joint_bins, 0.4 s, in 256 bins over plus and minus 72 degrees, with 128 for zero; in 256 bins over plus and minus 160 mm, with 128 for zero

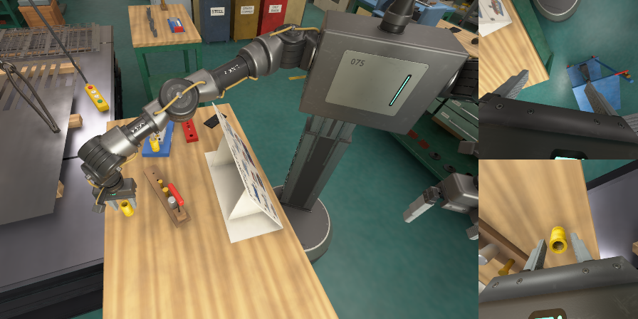R joints 78 43 -120 21 -66 31 -129, 534 -661 903, 0 0 -100, 44 -90 0, 48. L joints 121 17 -102 97 -84 29 169, 511 132 1222, -1 0 -100, 0 100 0, 110. Torso joints 833. Base. Camera 832 -222 1635, -64 -13 -76, -28 96 6

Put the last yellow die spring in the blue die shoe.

127 127 126 126 129 131 128 111 128 128 127 128 128 128 128 255 125 128 128 128
